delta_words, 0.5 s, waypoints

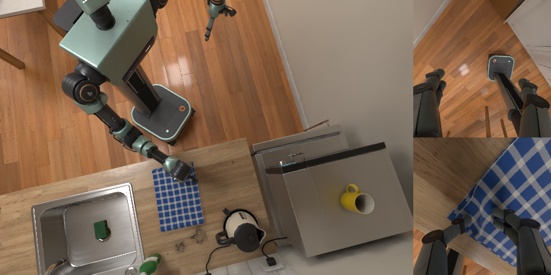R -108 1200 13, 0 100 -3, -53 -3 -85, 37, tips 0 -28 145, 12 26 147, -12 27 147. L 43 902 669, 0 100 0, -52 0 -85, 126, tips 0 75 145, 12 -74 147, -12 -74 147. Camera 1225, 0 99 17, 100 0 0

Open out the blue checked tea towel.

R down 4 close 1t500500500i500500500m500500500 L right 0 tipaway 0
